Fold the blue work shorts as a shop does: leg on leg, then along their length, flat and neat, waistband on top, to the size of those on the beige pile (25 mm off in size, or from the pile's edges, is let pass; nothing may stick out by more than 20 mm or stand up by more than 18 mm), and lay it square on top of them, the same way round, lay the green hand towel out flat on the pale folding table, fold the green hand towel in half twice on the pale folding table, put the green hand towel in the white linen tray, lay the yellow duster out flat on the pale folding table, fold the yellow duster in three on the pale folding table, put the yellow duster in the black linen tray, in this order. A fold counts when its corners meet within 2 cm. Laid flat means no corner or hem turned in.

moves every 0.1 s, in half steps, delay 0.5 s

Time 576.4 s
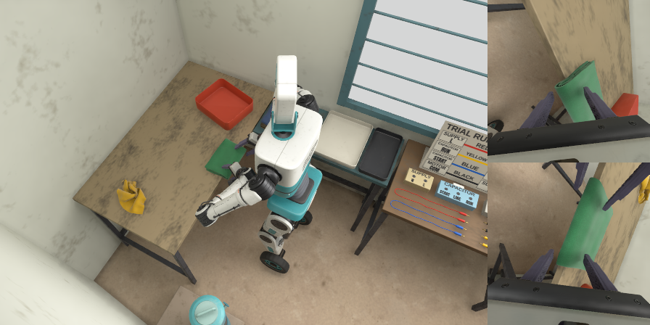C559 R477949539434574511427433513076e539874600 L459949505454574549450433554076e443888415

R504494501 L501494496
R506494501500500500481 L501492494500500500474
R508494501 L503494493
R510496499500500500490 L505496493500500498490
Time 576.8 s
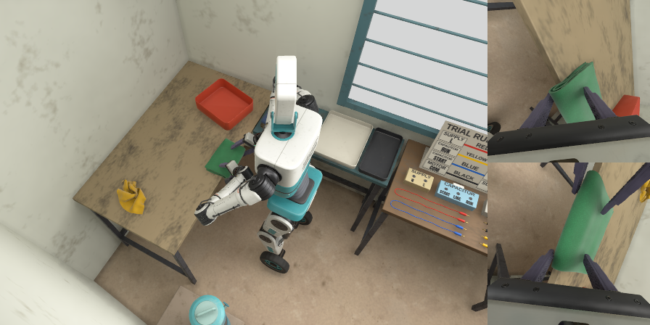C559 R473950540434574511427433513076e538873600 L456950508454574549450433554076e443887416

R510498499 L507498493
R510500499500500500490 L507498493500498500490
R510500501 L507500493
R510502501502502500491 L505504491498500500490
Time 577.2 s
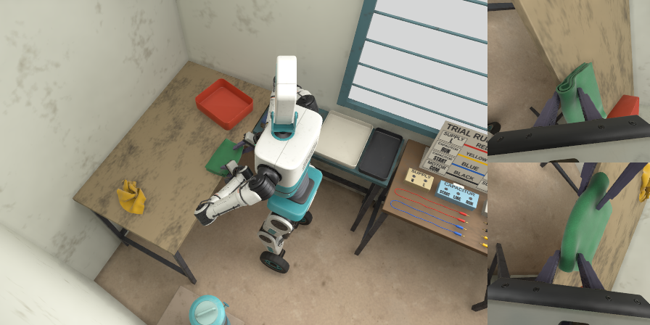C559 R474949540434574511427433513043e539872601 L457949507454574550450433554043e443887415

R509504503 L503504491
R507506503 L501504492
hold
hold
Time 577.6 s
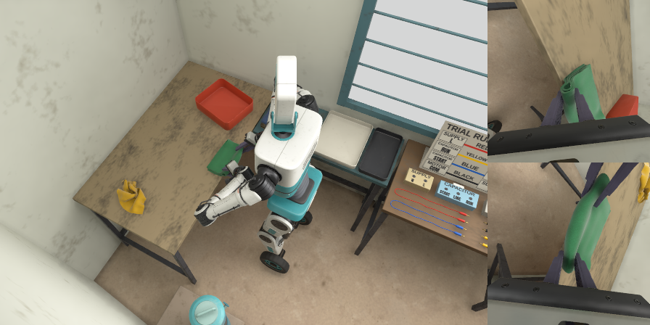C559 R475948540434574510427433513026e540873601 L458948506455574550449433553027e443887415

R505504505502500498490 L497506494498498500490
hold
R503504506502502498490 L497504494
R503504506501502496490
